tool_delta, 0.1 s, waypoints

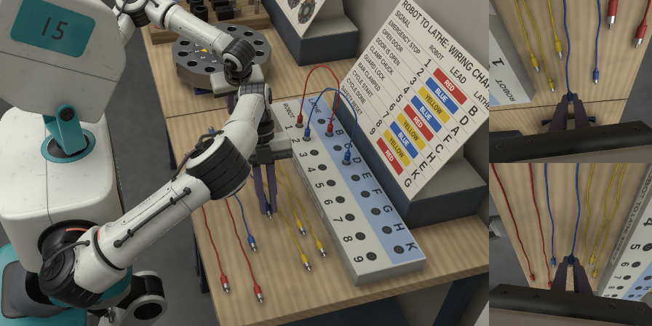R 53 915 807, 13 92 -38, 98 -6 18, 13. L -29 915 1171, -6 92 40, -96 5 -28, 13. Base. Camera 973, 0 69 72, 100 0 0

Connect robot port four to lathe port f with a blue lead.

R487508487497515511487 L510495477503515489487 B500500500
